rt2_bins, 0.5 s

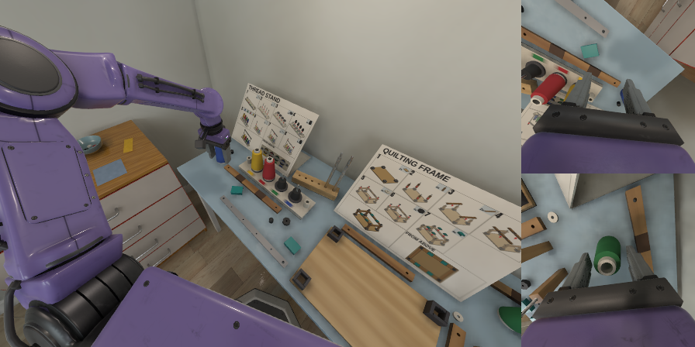R 349 -641 885, 10 14 -99, 82 -57 0, 63. L 520 320 982, 0 0 -100, 9 100 0, 58. Base. Camera 123 24 1442, 61 21 -76, 32 -95 0

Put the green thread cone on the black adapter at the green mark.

0 128 128 126 128 128 128 192 128 128 128 128 128 128 98 128 128 128
